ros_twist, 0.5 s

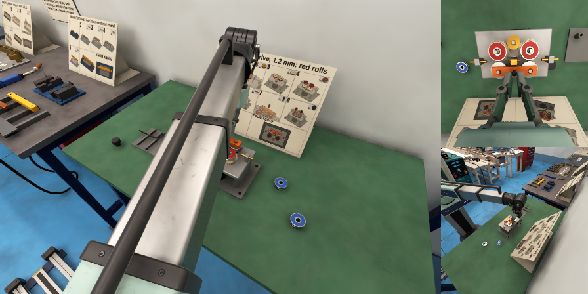R 737 221 147, -24 0 -97, 0 100 0, 9. Base. Camera 343 -3 546, 58 37 -72, 52 -85 -2

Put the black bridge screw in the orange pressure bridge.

twist: {linear: {x: 0.000, y: 0.001, z: -0.016}, angular: {x: 0.00, y: 0.00, z: 0.00}}
gripper: {position: 0.008}
cmd_vel: {linear: {x: 0.000, y: 0.000}, angular: {z: 0.000}}
